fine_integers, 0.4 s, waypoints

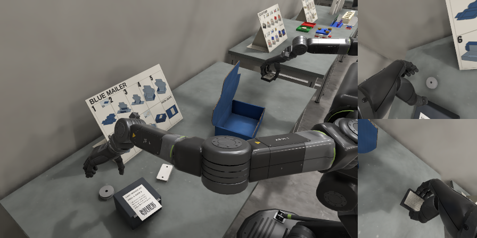R 432 -461 925, 0 0 -100, 100 -9 0, 49, tips 15 14 124, 21 78 125, 4 78 125, -13 78 121, -28 74 109. L 608 519 915, 1 0 -100, -86 -51 -1, 77, tips 15 -1 124, 21 -93 126, 4 -93 125, -13 -94 121, -27 -95 107. Base. Camera 80 826 1550, 48 -64 -60, -80 -61 1
43240,-46134,92459,23164,21216,86,4851,1466,1441,12426,2074,7777,12525,376,7807,12531,-1264,7784,12141,-2759,7409,10940,60788,51857,91452,-27221,15605,-62,7706,1455,-60,12412,2112,-9262,12564,412,-9270,12535,-1257,-9366,12143,-2750,-9503,10696,0,0,0

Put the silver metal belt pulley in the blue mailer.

43232,-46164,92469,23172,21205,107,3371,1523,3555,12047,2066,6495,12332,399,7217,12428,-1217,7535,12135,-2752,7394,10940,61694,51836,90072,-27215,15604,-56,7724,1463,-70,12415,2115,-9243,12567,452,-9237,12522,-1262,-9370,12139,-2751,-9526,10732,4,-14,-4
